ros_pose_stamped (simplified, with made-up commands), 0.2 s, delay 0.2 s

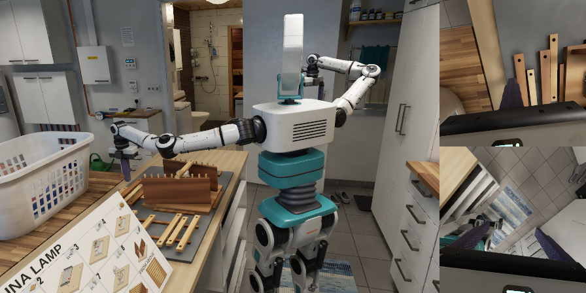R 350 -368 319, 0 0 -100, 0 -100 0, 128. L 438 672 60, 0 -1 -100, -62 -79 1, 0. Base. Camera -895 761 647, 86 -38 -33, -42 -91 -3
right_pose: {position: {x: 0.3496, y: -0.3685, z: 0.3192}, orientation: {x: -1.000, y: 0.000, z: 0.000, w: 0.000}}
right_gripper: {position: 0.1280}
left_pose: {position: {x: 0.4378, y: 0.6723, z: 0.0602}, orientation: {x: 0.945, y: -0.326, z: 0.002, w: 0.006}}
left_gripper: {position: 0.0000}
base: {forward: 0.0000, left: 0.0000, turn_left: 0.000}

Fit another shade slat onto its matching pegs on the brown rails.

right_pose: {position: {x: 0.3496, y: -0.3685, z: 0.3191}, orientation: {x: -1.000, y: 0.000, z: 0.000, w: 0.001}}
left_pose: {position: {x: 0.4389, y: 0.6778, z: 0.0512}, orientation: {x: 0.945, y: -0.326, z: 0.000, w: 0.000}}
left_gripper: {position: 0.0005}
base: {forward: -0.0003, left: 0.0000, turn_left: 0.000}
